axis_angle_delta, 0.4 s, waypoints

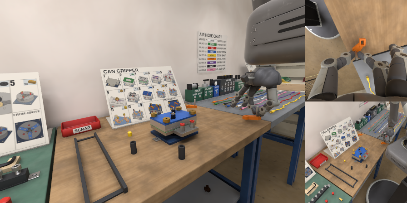R 393 -169 57, 5 0 -100, 100 -1 5, 3, tips 0 -15 175, 30 101 174, 0 12 178, -30 97 176. Base. Camera -57 367 241, 96 -19 -22, -21 -98 -6

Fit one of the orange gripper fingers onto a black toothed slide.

position: 0.7 7.0 4.9; rotation: 0.01 -0.04 1.00 4.3; gripper: 0.0; thumb: 0.0 1.7 -0.8; index: 0.0 -0.7 0.3; middle: 0.0 -2.8 -1.5; ring: 0.0 -0.1 0.0
base: 0.0 0.0 0.0
